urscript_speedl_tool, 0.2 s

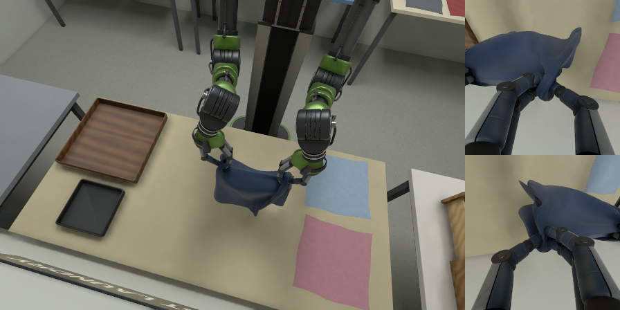R -14 695 340, 29 93 -23, 95 -30 -1, 2, tips 0 -8 144, 12 10 146, -12 12 147. L 185 694 288, -37 93 -5, 84 31 -45, 0, tips 0 13 143, 12 -2 144, -12 -1 146. Base. Camera 1016, 3 88 47, 100 -3 0

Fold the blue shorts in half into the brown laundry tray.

speedl(in_tool([0.001, -0.004, -0.001, 0.00, 0.00, 0.00]), a=5) # right
rq_move(255) # right
set_thumb([0.000, 0.000, 0.000]) # right
set_index([0.000, 0.000, 0.000]) # right
set_middle([0.000, 0.000, 0.000]) # right
speedl(in_tool([-0.001, -0.004, 0.001, 0.00, 0.00, 0.00]), a=5) # left
rq_move(255) # left
set_thumb([0.000, 0.000, 0.000]) # left
set_index([0.000, 0.000, 0.000]) # left
set_middle([0.000, 0.000, 0.000]) # left
set_base([0.000, -0.095, 0.00])
